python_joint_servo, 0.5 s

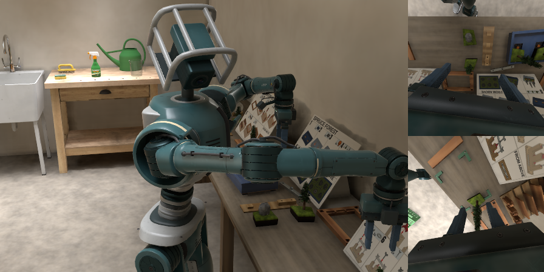R joints 106 26 -112 59 -70 85 -70, 596 -214 274, -1 0 -100, 99 17 -1, 45. L joints 111 90 -89 138 -73 105 -113, 269 329 314, 0 0 -100, -29 96 0, 110. Torso joints 507. Base. Camera 491 -1229 877, -30 89 -34, 95 32 0
right.servo_j([1.844, 0.451, -1.952, 1.036, -1.221, 1.484, -1.222])
right.gripper.move(0.045)
left.servo_j([1.938, 1.565, -1.546, 2.407, -1.276, 1.827, -1.966])
left.gripper.move(0.110)
torso.move(0.507)
base.move(0.000, 0.000, 0.000)

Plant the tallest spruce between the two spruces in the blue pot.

right.servo_j([1.868, 0.591, -1.951, 1.018, -1.247, 1.531, -1.362])
left.servo_j([1.937, 1.566, -1.547, 2.406, -1.277, 1.827, -1.968])
